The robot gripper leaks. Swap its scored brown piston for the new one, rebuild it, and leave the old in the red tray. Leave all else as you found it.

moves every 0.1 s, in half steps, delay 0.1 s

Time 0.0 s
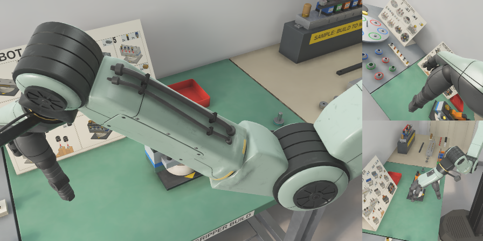C541 R447600340500600500428500570115t519487648i527625649m505626650r484626645e545588329

hold
Rm500498500
Ri497500500m500477498r500488501
Ri495500500m501448482r500451492
Ri493500499m502435455r502429465
Rm502452449r503438437
Rm502478463r503470444
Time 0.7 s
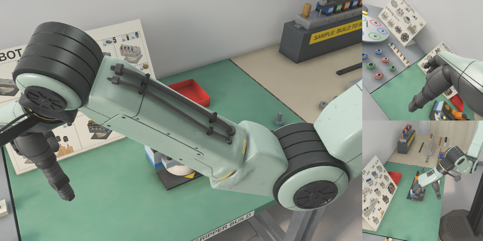C541 R447600341500600500428500570084t519487648i521622650m507558610r485554612e545588329

Rm501495485r501494468
Rm501498492
Ri499500500m500500494
R502502504t500503501i500497500r500500499
R507504508501502498500t500507501i500494500
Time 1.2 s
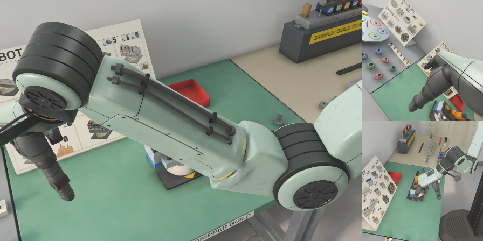C541 R447600341500600500428500570080t520487647i520620650m508553591r486548580e545588329

R513508517502504497500t500510501i500491500
R520512527504504495500t500511501i500491500
R529518538506506492500t500511500i500490500
R536524549507510490500t500511500i500489500
R543528559508512489500t500510500i500489500
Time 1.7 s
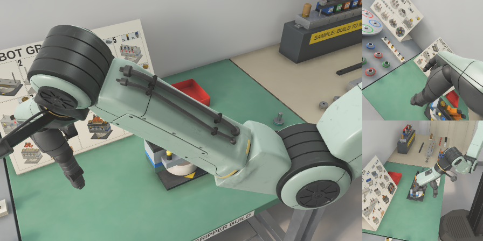C541 R452604348505600504431501573058t520502649i520606650m508553590r486548580e547590331

R550532567509514487500t500510500i500489500
R552534571511514485500t500510500i500489500
R553538573510514483500t500509500i500489500
R553536573511514485500t500509500i500489500
R553536573511514485500t500510500i501489500
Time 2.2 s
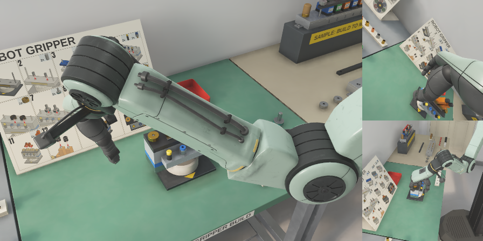C541 R467613368518598511442502581035t520517649i520589650m508553590r486548580e553595336

R549534568511514485500t500510500i500494500
R545530560509512487500t499510500i500494500
R538524550508510489500t500510500
R528518540506508492500t501510498i502486497m500500499r500500499
R519514529506506495500t500501500i500498500m500499500r501500500
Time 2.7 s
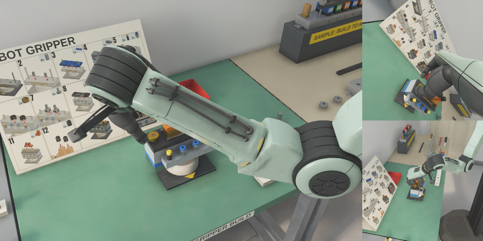C541 R479621385531594516452501588015t519531649i520579650m508553590r486548580e558598341

R514510518t500501500m500500501
R508504509m500500501
R503500502501500498500
Rr499500500
R498500499
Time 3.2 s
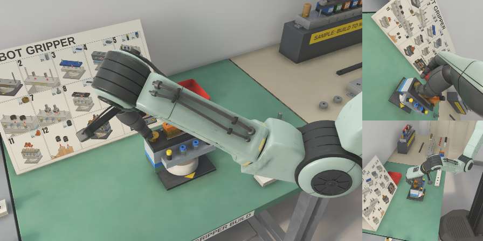C541 R482623389533593518454500589012t520534649i521577650m508553590r487548580e560599342

hold
hold
R500502500
R500512500
R500524500
R500530500
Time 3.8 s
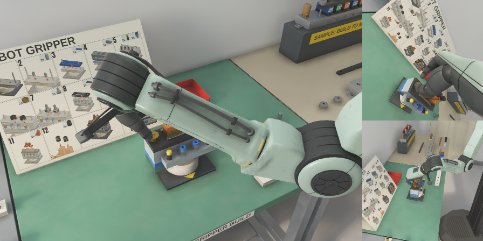C541 R481624388533593518454500589012t520534649i521577650m508553590r486548580e560599342

R499528502
R496516512
R495506524
R510500520
R529500511
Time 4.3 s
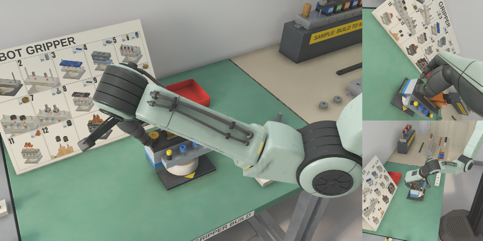C541 R481629391533593518454500589012t520534649i521577650m508553590r486548580e561599343

R537500514
R537502520t493502500
R538504503t490504499
R528502479t491509498
R501500471t497505499
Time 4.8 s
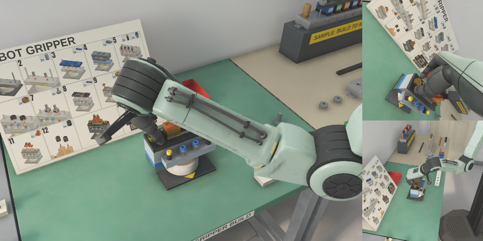C541 R488629393533593517454500589014t519531650i521577650m508553590r486548580e567602343

R475500477t501501500
R467498474t503499500
R470500473i501496499
R470500503i501494498
R474500538i501494498
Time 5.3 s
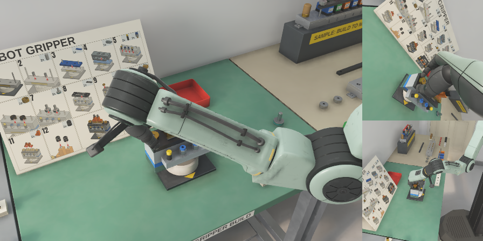C541 R484629386533593518454500589013t519535648i520581651m508553590r486548580e564601341

R499500539i500499499
R525500521i499501500
R537500517i499502501
R539504521
R536502502t493505499
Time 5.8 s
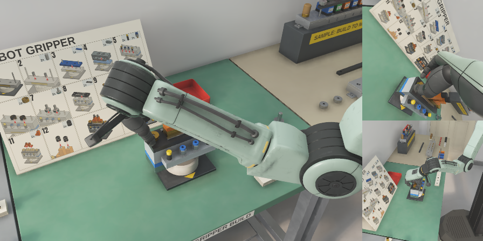C541 R484629392533593517453500589016t525530649i521578650m508552590r486548580e564601343

R527500477500500500500t494509499
R500500473
R475500477t500501500
R467500474t502499500
R470500473t502498500i501496499
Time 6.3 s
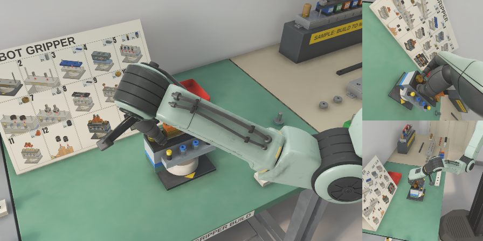C541 R487629389533593517454500589012t518536648i520582651m508553590r486548580e565602341

R472500504i501493499
R476500539i501494499
R499500539i500499500
R523502519
R535500516
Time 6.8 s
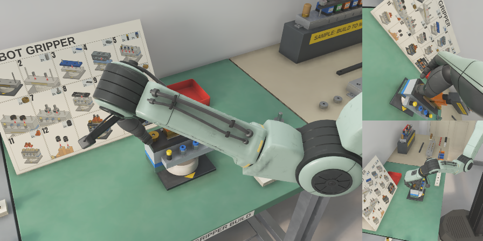C541 R481629391534593517454500589012t521533649i521576650m508552590r486548580e561599343

R539502521t495503500
R536502502t493506499
R527502477t494509499i500501500
R500500470t498505499
R475500477t501501500
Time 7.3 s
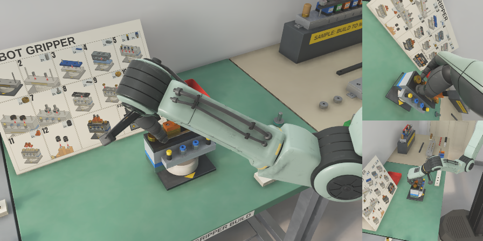C541 R490629391533593517454500589011t518534649i521577650m508552590r486548580e568603342

R467500474t502499500
R470500473i500496499
R472500504i500494499
R476500539i500494499
R499500539i500499500
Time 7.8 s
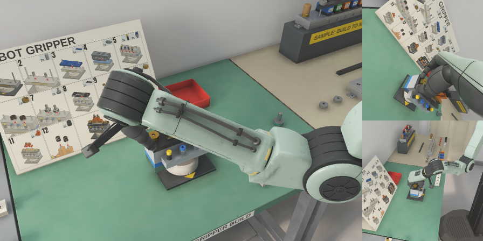C541 R483629387534593518454500589012t519535649i520579650m508552590r486548580e562600341

R523500519
R535500516
R539504521t495502499i500501500
R536504502t493506499
R527502477t494509498
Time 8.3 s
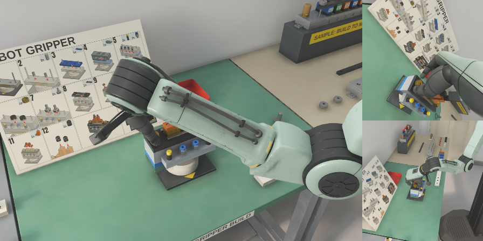C541 R487629393533593517454500589017t521529649i521577650m508552590r486548580e567602343

R500500470
R475500477t501500500
R469498475
R470500473i501495500
R471500506i501493499
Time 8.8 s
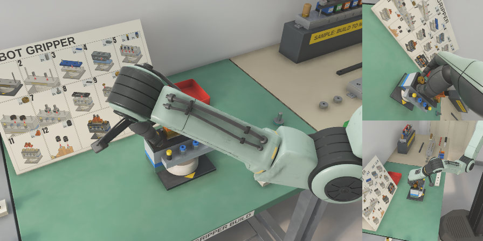C541 R486629388533593517454500589013t519535648i520583651m508553590r486548580e565602341

R476500539
R499500539i500499499
R524500518i499501500
R535500516
R535504523
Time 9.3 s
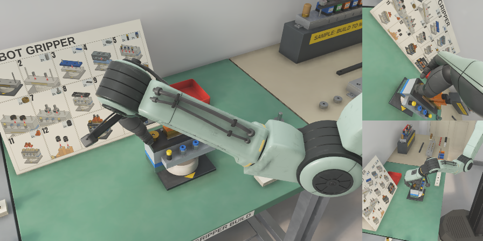C541 R483629392533593517454500589013t524532649i521576650m508552590r486548580e562600343

R529502511t494506499i500501500
R521502495t494510498
R508500489t497508499
Rt500503499
R501500496t502499500
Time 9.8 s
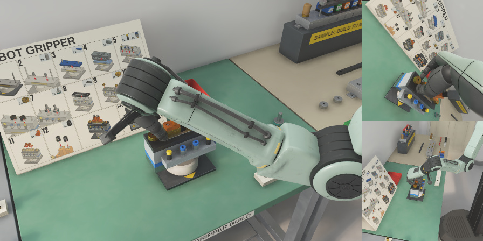C541 R489629393533593517454500589009t517537648i521578650m508553590r486548580e567603343

hold
Rt502498501
hold
R502500494
R509500484
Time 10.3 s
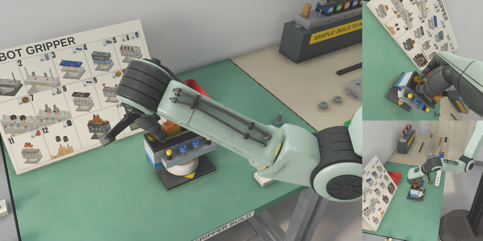C541 R489629392533593517454500589012t519535649i521578650m508553590r486548580e567603343

R501500481
R482498487
R469498485i500497500
R467500471
R469500485i501494499
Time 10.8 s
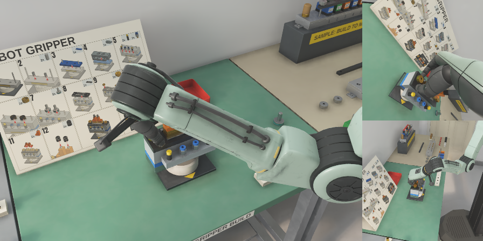C541 R487629389533593517454500589014t520534649i520582651m508553590r486548580e566602341

R469500525i501492499
R485500544i501497499
R514500528i500501500
R531500515
R536502522t496502499
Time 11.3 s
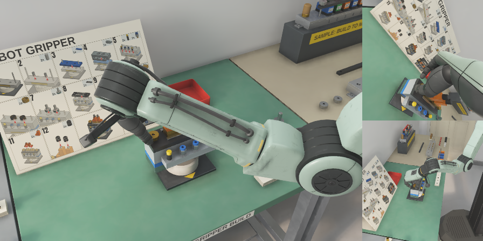C541 R482629392533593517454501589013t523533649i521576650m508552590r486548580e562600343

R535504513t493504499
R534502488t492509498
R515500473t495509498
R486500475t500502499
R471500476t502499500
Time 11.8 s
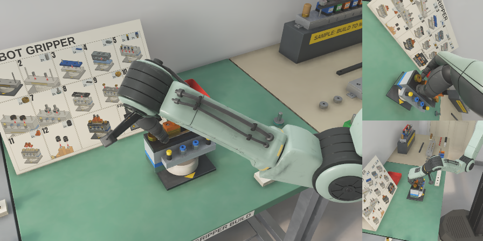C541 R489629390533593517454500589010t517536648i521579650m508553590r486548580e567603342

R468500469
R471500486i501495499
R469500525i501493499
R485500544i500497499
R514500528i499500500
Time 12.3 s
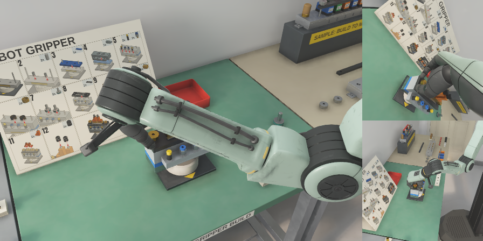C541 R481629390534593517454500589011t519535648i521577650m508552590r486548580e561599343

R531500515
R536502522i500501500
R537502514t494504500
R536502489t493509499
R516500472t496509499
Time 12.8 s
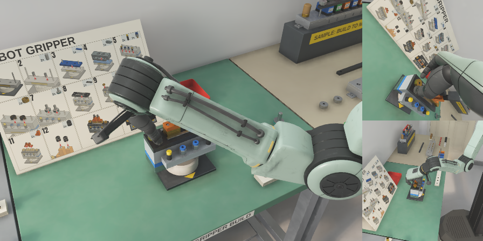C541 R487629393533593517454500589017t521529649i521577650m508552590r486548580e566602343

R486500472t500502499
R471500476t502499500
R470500470
R471500486i501494499
R469502525i500493499
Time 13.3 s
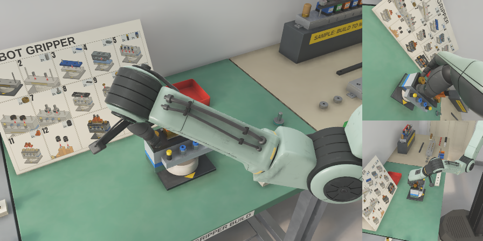C541 R485629387533593517454500589013t519535648i520583651m508553590r486548580e565601341

R485500544i500497500
R514500528i499500500
R531500515i500501500
R536502522t496502500
R537502514t493504499
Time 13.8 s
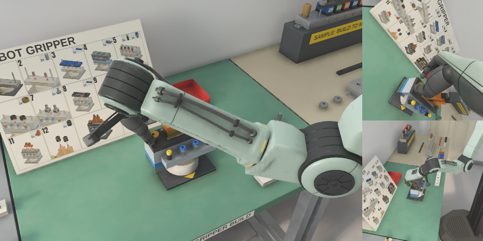C541 R484629392533593517454500589016t525530649i521577650m508552590r486548580e564601343

R534502488t493509498
R516500472t496508498
R486500475t500502500
R469500478t502499500
R468500469t502498501
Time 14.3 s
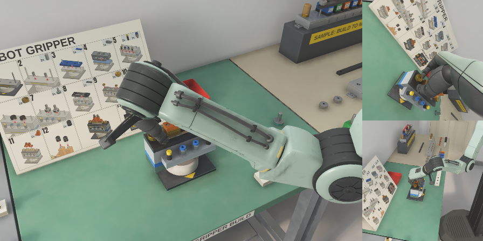C541 R489629390533593517454500589011t517536648i520580650m508553590r486548580e567603342

R471500486i500495499
R469500525i501494499
R486500542
R514500528i500499500
R531500515i500501500
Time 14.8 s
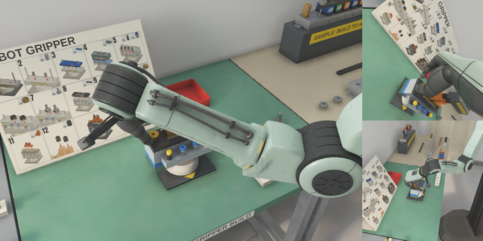C541 R481629391534593517454501589013t521533649i521577650m508552590r486548580e561600343

R536502522t496502499
R533504519t494505498
R525504503t493509498
R516500492t496510498
R505500489t498507499
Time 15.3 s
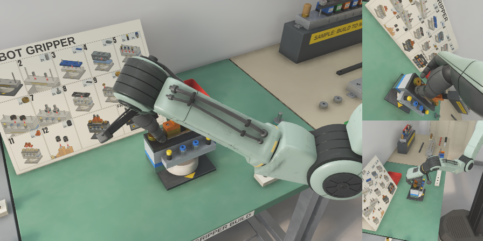C541 R488629393533593517454500589015t519532649i521578650m508553590r486548580e567602343

R500500493t501501500
Rt502498501
hold
R504500495
R509500484t501499500
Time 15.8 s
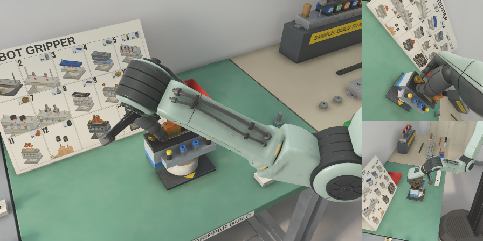C541 R489629392533593517454500589011t519535649i521578650m508553590r486548580e568603342

R500498480
R482498484
R469500482i500497500
R468500472
R469500485i500493499
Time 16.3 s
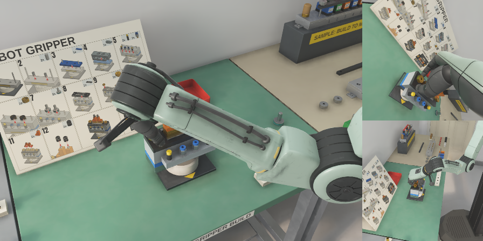C541 R487629388533593517454500589014t519535649i520583651m508553590r486548580e566602341

R469500525i501491498
R485500544i500496499
R514500528i500501500
R531500515
R536502522
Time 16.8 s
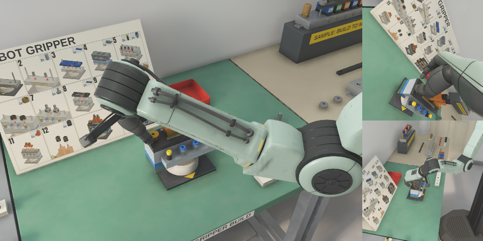C541 R482629391533593517454501589012t523533649i521576650m508552590r486548580e562600343

R535502513t494504499
R534502488t493509498
R516500472t496508498
R486500475t499502500
R469498478t502499500
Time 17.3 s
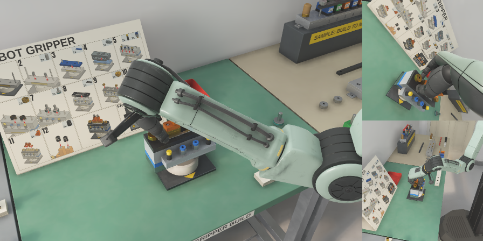C541 R490629391533593517454500589010t518536648i521578650m508553590r486548580e568603342

R468500469t502498501
R471500486i501494499
R469502525i501493499
R484500543
R514500528i499500500
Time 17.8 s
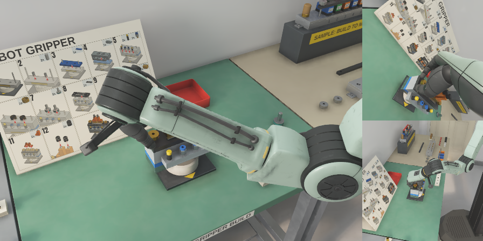C541 R482629389534593518454500589012t519534649i521577650m508552590r486548580e561600342

R533500516i500501500
R536502522
R536502512t494505499i500501500
R532502487t493509498
R516500472t495509498
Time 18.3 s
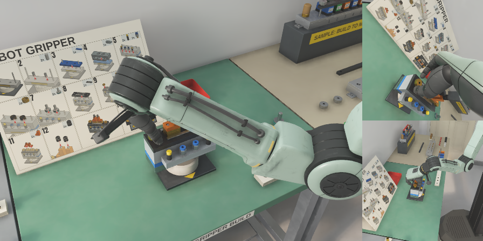C541 R487628393533593517454500589017t521529650i521577650m508553590r486548580e566602343

R486500475t499502499
R469500478t502499500
R468500469
R472500487i501495499
R473502527i500494499
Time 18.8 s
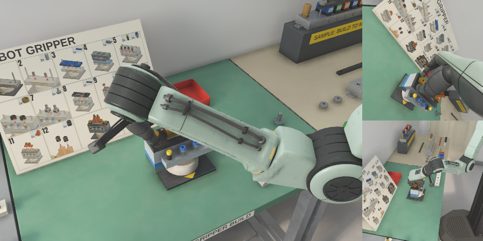C541 R485629387533593517454500589013t519535648i520582651m508553590r486548580e564601341

R485500544i500498500
R513500527
R531500515i500501500
R536502522
R534502518t494504500
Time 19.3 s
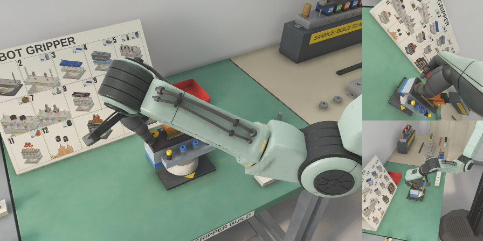C541 R483628392533593517454500589014t525531649i521577650m508552590r486548580e563600343

R525502503t494509499
R513502489t497508499
Rt499503499
R500500493t501500500
Rt502498500
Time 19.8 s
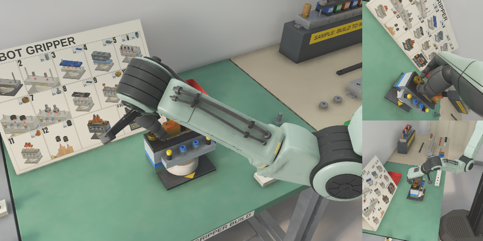C541 R489629393533593517454500589010t517536648i521578650m508553590r486548580e567603343

hold
hold
R492486497
R484470491
R490460493
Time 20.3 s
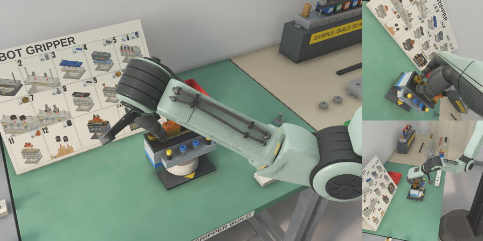C541 R489628392533593517454500589011t519535648i521578650m508553590r486548580e567602343

R503454502
R525438513496500505500
R547426524495500511500
R573440536491500518500
R591464545488500523500
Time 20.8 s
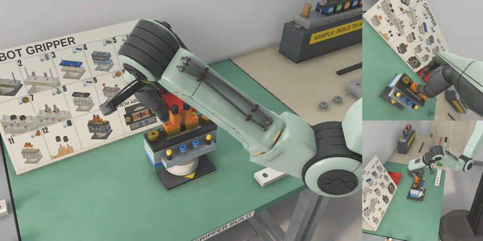C541 R492613394529594516454500589012t519535648i521578650m508553590r486548580e565601344

R599480551485500527500
R601490552485500527500
R588512545488502523500
R573538536490502520500
R549568524495500511500
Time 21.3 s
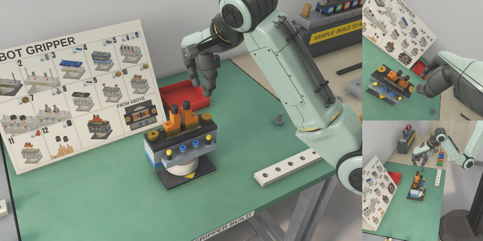C541 R516608407505600503453500588012t519535648i521578650m508553590r486548580e586609349

R526592512498500503500
R508584503
R501562498
R501534488
R503510475
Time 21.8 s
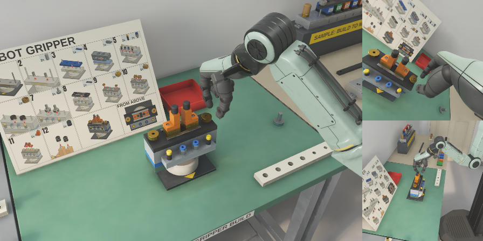C541 R523629409500600499453501588012t519535648i521578650m508553590r486548580e603612340

R492500477
R472500487
R464500488
R464502478
R468502496i501495499
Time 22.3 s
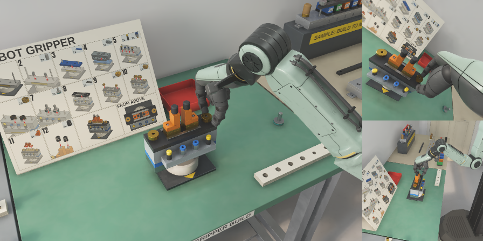C541 R519629406500600500454500589014t519535648i520582651m508553590r486548580e601612340

R474500525i501493499
R495498534i500497500
R521500523i499500500
R532500524
R532500531t494506499i500501500
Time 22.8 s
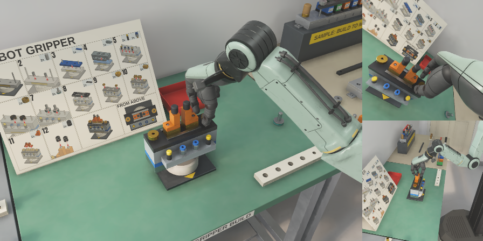C541 R517629409500600499453501588017t525528649i521577650m508552590r486548580e599612343

R530500507t494511498
R530500470t497512498
R508500462t500505499
R481498476t501499500
R467500484t501497501
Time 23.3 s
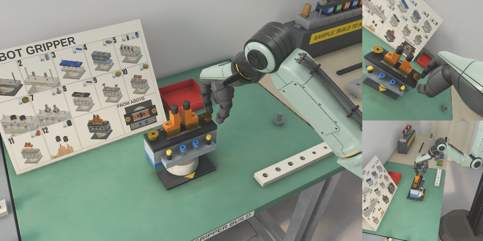C541 R523629407500600500454500589009t518537648i521578650m508553590r486548580e603612339

R465502480
R468502499i501494499
R474500526i501493499
R495498531i500497500
R521500523i499500500
